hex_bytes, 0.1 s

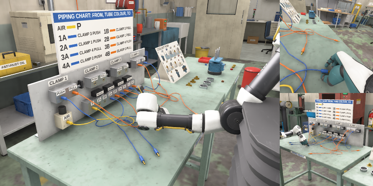R 77 513 875, -20 88 42, 90 0 43, 15, tips 15 26 124, 15 67 125, 6 45 69, -10 42 62, -21 40 57. Base. Camera 528, 0 38 92, 100 -1 0

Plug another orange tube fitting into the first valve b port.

800800800800800800DC38008008008008008008017FF812804800812800800800800800800
